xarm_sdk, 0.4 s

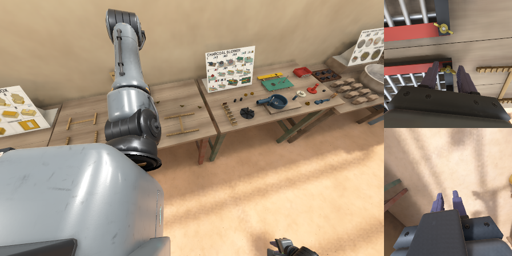R 554 -130 771, 0 0 -100, 0 -100 0, 24. L -82 677 877, 1 0 -100, 100 -10 1, 44. Base. Head 85 58. Camera 166 69 1605, 5 53 -85, 100 -9 0
right.set_servo_cartesian([554.1, -129.8, 770.6, 179.7, -0.1, 0.0])
right.set_gripper_position(216)
left.set_servo_cartesian([-81.8, 677.4, 877.5, 179.5, 0.0, 84.4])
left.set_gripper_position(400)
base.move(0.0, 0.0, 0.0)
head.move(84.9, 57.9)

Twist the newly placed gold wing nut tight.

right.set_servo_cartesian([554.3, -129.9, 770.8, 179.7, -0.1, 0.0])
left.set_servo_cartesian([-82.4, 677.4, 878.3, 179.9, 0.1, 130.4])
